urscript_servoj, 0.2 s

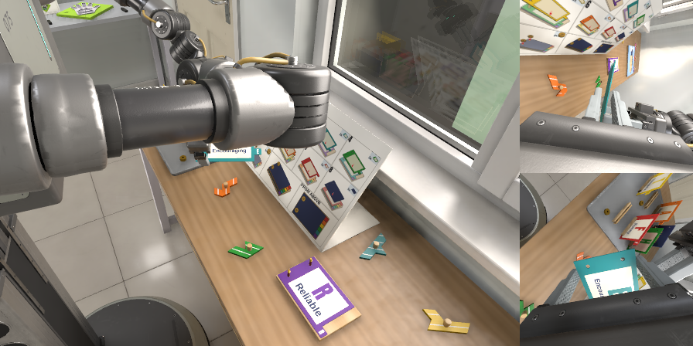R joints 81 -3 -108 108 -45 -33 -154, 383 150 192, 17 53 -83, 26 79 56, 101. L joints 67 66 -100 116 -15 11 -52, 449 210 225, 22 -82 -52, -17 -56 81, 18. Torso joints 835. Base. Camera 271 -577 730, 25 70 -67, 94 -33 0
servoj([1.4090, -0.0529, -1.8847, 1.8816, -0.7782, -0.5703, -2.6883]) # right
rq_move(21) # right
servoj([1.1634, 1.1532, -1.7477, 2.0269, -0.2671, 0.1908, -0.9116]) # left
rq_move(213) # left
set_torso([0.835])
set_base([0.000, 0.000, 0.0000])

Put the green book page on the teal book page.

servoj([1.4349, 0.0266, -1.8794, 1.9189, -0.8668, -0.5366, -2.5226]) # right
rq_move(43) # right
servoj([1.2621, 1.1703, -1.7495, 1.9356, -0.4170, 0.3381, -1.0679]) # left
rq_move(194) # left
